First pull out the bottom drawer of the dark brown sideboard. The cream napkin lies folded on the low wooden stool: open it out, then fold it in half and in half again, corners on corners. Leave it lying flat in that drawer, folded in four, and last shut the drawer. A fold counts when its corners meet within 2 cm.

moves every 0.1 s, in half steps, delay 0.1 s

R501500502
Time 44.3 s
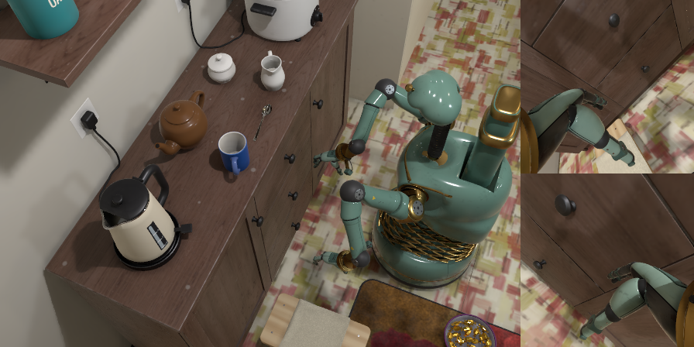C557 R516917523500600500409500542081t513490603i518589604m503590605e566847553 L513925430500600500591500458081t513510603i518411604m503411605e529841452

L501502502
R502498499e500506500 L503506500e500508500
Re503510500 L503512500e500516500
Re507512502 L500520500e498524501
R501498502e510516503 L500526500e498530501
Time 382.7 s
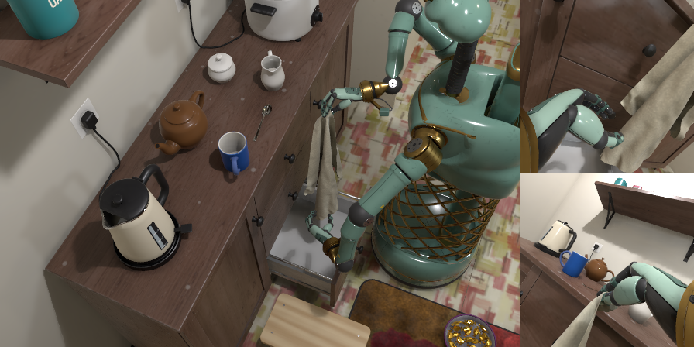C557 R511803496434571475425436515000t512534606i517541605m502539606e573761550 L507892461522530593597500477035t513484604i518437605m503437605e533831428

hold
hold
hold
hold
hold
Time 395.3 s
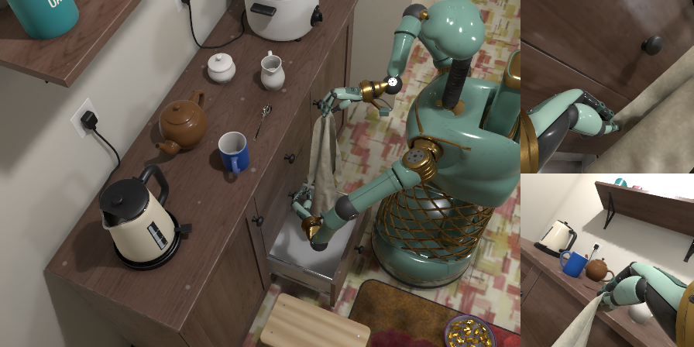C557 R511803495434571475425436515000t512534606i517541605m502539606e580769551 L495890484534514593594500466000t513466605i519458605m504461606e525838438

R513526523495502491500 L499472486486504508500
R516536530494502487500 L495462478484504512500e494446469
R520546538494504482500 L493452472480504516500
R522554544492504481500 L494444469475506517500
R521560542491502482500 L495440468474508518500
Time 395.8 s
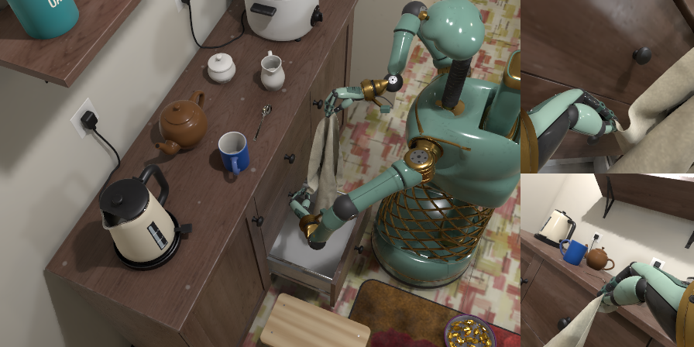C557 R515811502441576473419444519000t512534606i517541605m502539606e580771557 L494883479534530589593504463000t513466605i519458605m504461606e523825431

R520564538489502483500 L496440472475506520500
R516570530488500481500 L497442477479506522500
R514572527486498483500 L497442480480510523500
R511572524486496483500e481554540 L498444484481510525500e522448485
R512574521486496483500 L500444487483510526500e523452487
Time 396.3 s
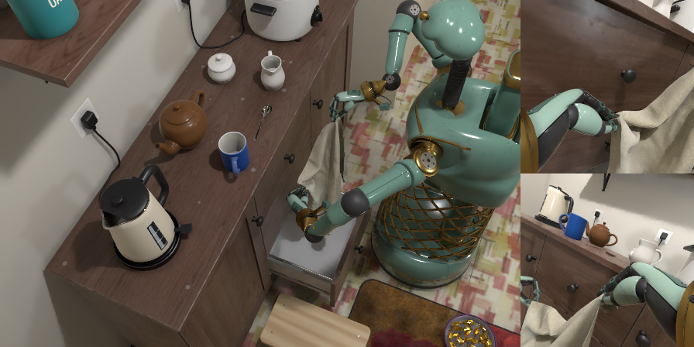C557 R519830511454581464411461525000t512534606i517541605m502539606e578780568 L492868471531555577589513455000t513466605i519458605m504462605e527804423

R510574520486498486500 L501442489485512527500
R511574517486498486500 L501442489485512527500
R507576512486496483500 L501444489484510528500
R503576508488496484500 L503446490483510526500
R499576498489498489500 L506446495484510525500
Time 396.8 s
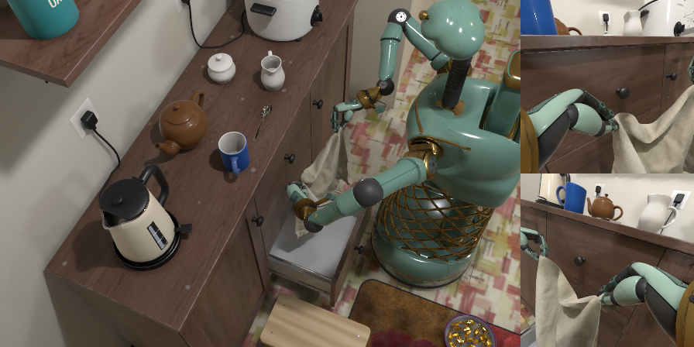C557 R522850515468581451406478526000t512534606i517541605m502539606e575796577 L491854467521573565579526444000t513466605i519458605m504462605e535789421

R495574491489500493500 L508448501484510525500
R492572481491500495500 L512452506485512527500e523458520
R489570476491500495500 L514454512485514527500e521458530
R487570474491500495500 L519456521487516526500e520460532
R487570474492500496500 L522458528490516526500e519462534
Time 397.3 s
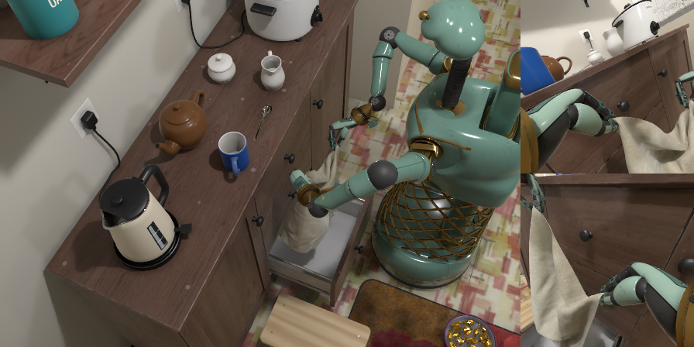C557 R520871512475578443404488526000t512534606i517541605m502539606e569813576 L493841466507586551565535432000t513466605i519458605m504462605e542776426

R487570474492500496500 L526460536493518526500e519464541
R487570474492500496500 L531462542491518525500e520466548
R485570474491500495500 L532464544491518525500e524466553
R485566474491500495500 L532466544491518525500e522470554
R487558477492500496500 L527470540492516522500e521476549
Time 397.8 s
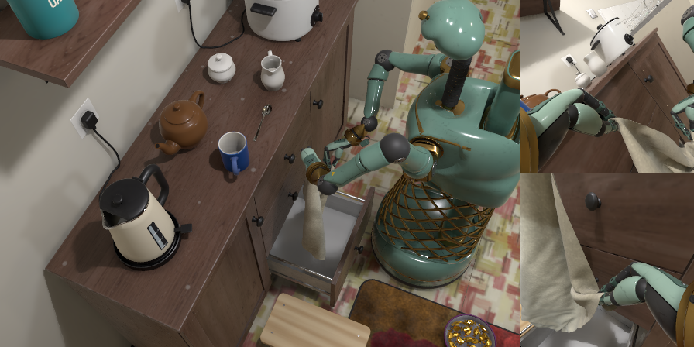C557 R516890504479574437404495526000t512534606i517541605m502539606e567831568 L499830476493590543544541420000t512466605i519458605m504462605e550765438

R490550480495500497500 L523474535495514519500e518482549
R492542486496500498500 L519480528495512517500e514488547
R494532489496500498500 L517484522496510514500e511492543
R495522491 L514488517496508508500e506496531
R498514494 L509492511498504504500e502500522
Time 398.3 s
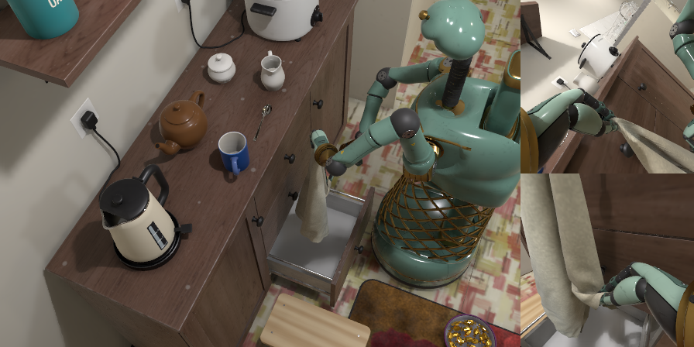C557 R513904499482571432403500526000t512534606i517541605m502539606e568843561 L504824484482591538526542413000t512466605i519458605m504462605e557760451

R499508498 L507494505501502502500e499500511
hold
hold
R503500500
hold
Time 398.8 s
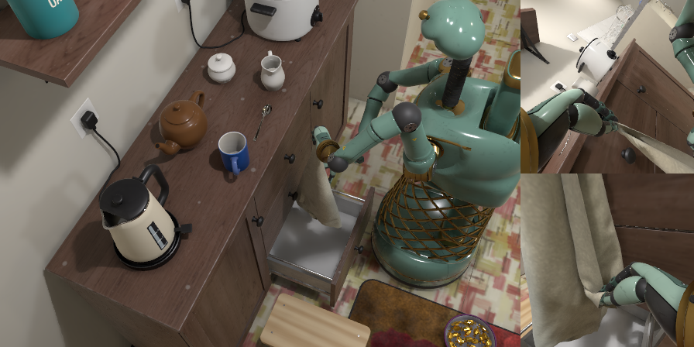C557 R513906498482571432403500526000t512534606i517541605m502539606e568844559 L505823486481590538524542412000t512466605i519458605m504462605e558759454

hold
hold
hold
hold
hold
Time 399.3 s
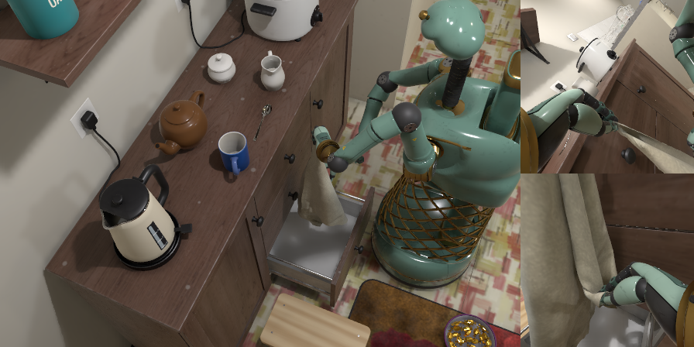C557 R513906498482571432403500526000t512534606i517541605m502539606e568844559 L505823486481590539524542413000t512466605i519458605m504462605e558759454

hold
hold
hold
hold
hold
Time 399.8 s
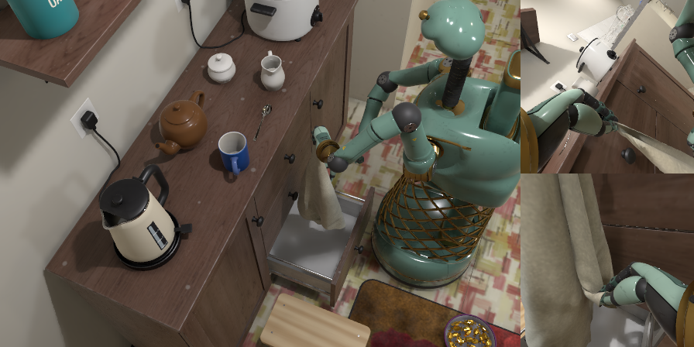C557 R513906498482571432403500526000t512534606i517541605m502539606e568844559 L505823486481590539524542413000t512466605i519458605m504462605e558759454

hold
hold
hold
hold
hold
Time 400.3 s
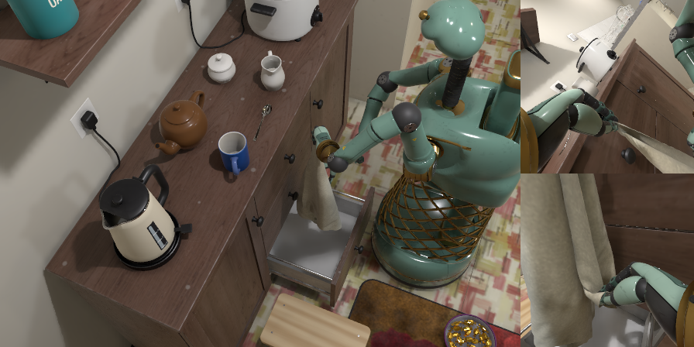C557 R513906498482571432403500526000t512534606i517541605m502539606e568844559 L505823486481590539524542413000t512466605i519458605m504462605e558759454

hold
hold
hold
hold
hold
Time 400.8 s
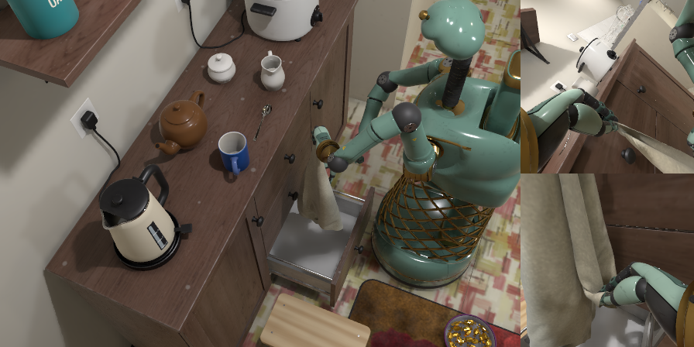C557 R513906498482571432403500526000t512534606i517541605m502539606e568844559 L505823486481590539524542413000t512466605i519458605m504462605e558759454

hold
hold
hold
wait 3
Rt502511497i500495498m501499498
Rt501497499i501510502m500511501
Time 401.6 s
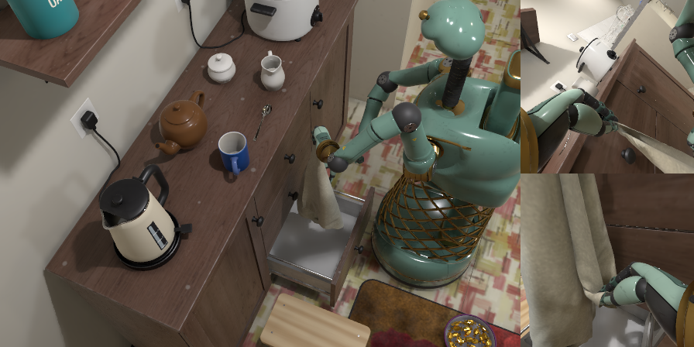C557 R513906498482571432403500526000t512534606i517541605m502539607e568844559 L505823486481590539524542413000t512466605i519458605m504462605e558759454

Rt502487499i500520501m500521500
Rt501483499i500524500m501521500
Rt500481499i500518498m501513499
Rt500488499m501509498
Rm500505499
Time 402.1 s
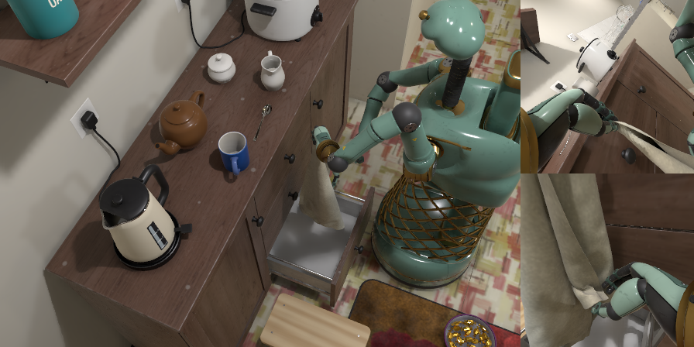C557 R513906498482571432403500526033t513517605i518564605m503562606e568844559 L505823485481590539524542413000t512466605i519458605m504462605e558759454

Rt500498500
hold
hold
R504498505497500500500
R510494513496498501500
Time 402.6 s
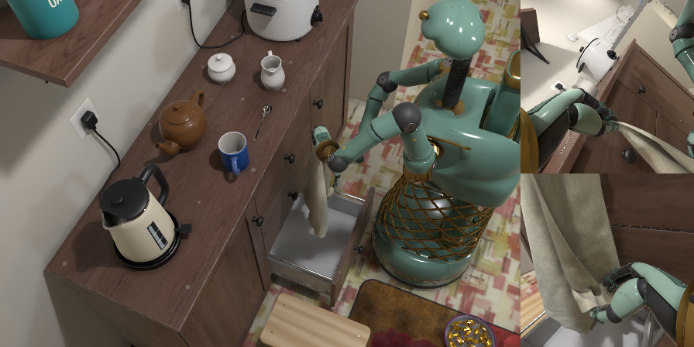C557 R513906498482571432403500526040t513513605i518566605m503566605e568844559 L505823485481590539524542413000t512466605i519458605m504462605e558759454

R516490520496496501500 L501500502
R518488526494494502500
R520488532494492502500
R523488533493492501500
R519488528493494501500
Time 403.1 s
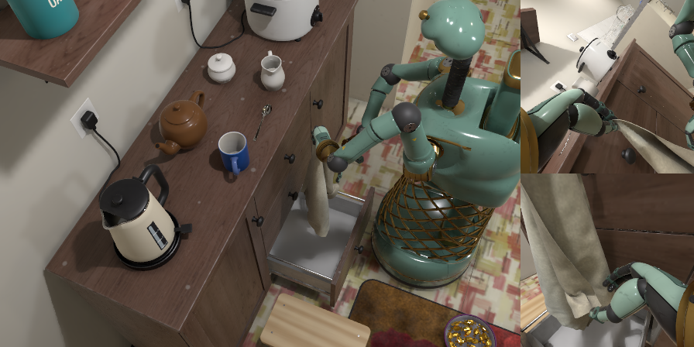C557 R517903505485567428402500521040t513513605i518566605m503566605e572844567 L505823486481590539524542413000t512466605i519458605m504462605e558759454

R517490522496496501500 L503500500498500501500
R512492516497496502500
R509494511
R506498508497498500500
hold
